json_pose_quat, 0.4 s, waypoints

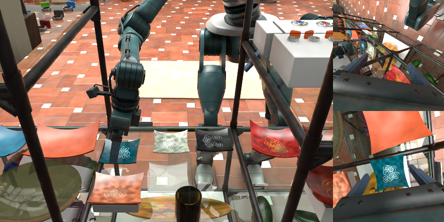R 483 -440 35, 2 -23 -97, -100 -1 -1, 110. L 285 -24 130, 20 -66 -73, -6 73 -68, 110. Camera 1114 -291 538, -85 -2 -53, -2 100 -1
{"right": {"position": [0.483, -0.440, 0.035], "rotation": [0.078, 0.706, -0.699, 0.088], "gripper": 0.110}, "left": {"position": [0.285, -0.024, 0.130], "rotation": [0.085, -0.063, 0.927, -0.359], "gripper": 0.110}}

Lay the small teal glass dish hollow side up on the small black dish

{"right": {"position": [0.483, -0.441, 0.017], "rotation": [0.077, 0.706, -0.699, 0.089]}, "left": {"position": [0.285, -0.025, 0.130]}}
